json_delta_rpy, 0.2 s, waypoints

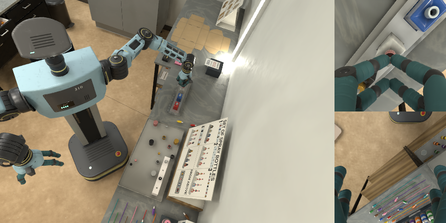R 357 -203 399, 0 0 -100, 0 100 0, 112, tips 19 -66 131, 19 66 131, -19 66 131, -19 -66 131. L 88 687 95, 1 1 -100, -16 -99 -1, 0, tips 19 8 130, 19 -8 130, -19 -7 129, -19 5 129. Base. Camera 711 15 1198, -37 35 -86, 51 85 13

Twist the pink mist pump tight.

{"right": {"position": {"x": 0.6, "y": 1.0, "z": 0.1}}, "left": {"position": {"x": 1.3, "y": 6.2, "z": -4.4}, "rotation": {"roll": -0.1, "pitch": 0.5, "yaw": -20.5}, "thumb": {"thumb_x": -0.4, "thumb_y": -4.9, "thumb_z": -1.7}, "index": {"index_x": 0.0, "index_y": 7.2, "index_z": -2.9}, "middle": {"middle_x": 0.0, "middle_y": 4.3, "middle_z": -2.1}, "ring": {"ring_x": 0.0, "ring_y": -4.5, "ring_z": -1.9}}, "base": {"forward": 0.3, "left": -0.3, "turn_left": 0.0}}
